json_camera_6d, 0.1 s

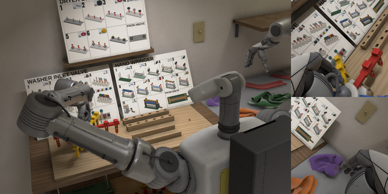R 528 -139 1563, 8 90 42, -46 -34 82, 104, tips 9 -10 133, 25 112 135, 7 113 135, -11 113 131. L -263 110 1433, 8 91 41, -7 42 -91, 41, tips 14 -22 134, 25 -80 135, 6 -79 135, -11 -80 132. Base. Camera 826, -8 -90 -42
{"right": {"position": [0.528, -0.139, 1.563], "rotation": [-0.885, 0.256, -0.388, -0.458, -0.342, 0.821], "gripper": 0.104, "thumb": [0.009, -0.010, 0.133], "index": [0.025, 0.112, 0.135], "middle": [0.007, 0.113, 0.135], "ring": [-0.011, 0.113, 0.131]}, "left": {"position": [-0.263, 0.110, 1.433], "rotation": [0.994, -0.042, -0.100, -0.074, 0.417, -0.906], "gripper": 0.041, "thumb": [0.014, -0.022, 0.134], "index": [0.025, -0.080, 0.135], "middle": [0.006, -0.079, 0.135], "ring": [-0.011, -0.080, 0.132]}, "base": [0.000, 0.000, 0.000]}

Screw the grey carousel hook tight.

{"right": {"position": [0.528, -0.139, 1.563], "rotation": [-0.885, 0.256, -0.388, -0.458, -0.342, 0.821], "gripper": 0.104, "thumb": [0.009, -0.010, 0.133], "index": [0.025, 0.112, 0.135], "middle": [0.007, 0.113, 0.135], "ring": [-0.011, 0.113, 0.131]}, "left": {"position": [-0.261, 0.109, 1.433], "rotation": [0.962, -0.176, 0.209, 0.264, 0.395, -0.880], "gripper": 0.042, "thumb": [0.014, -0.021, 0.135], "index": [0.025, -0.080, 0.135], "middle": [0.006, -0.079, 0.135], "ring": [-0.011, -0.081, 0.132]}, "base": [0.000, 0.000, 0.000]}
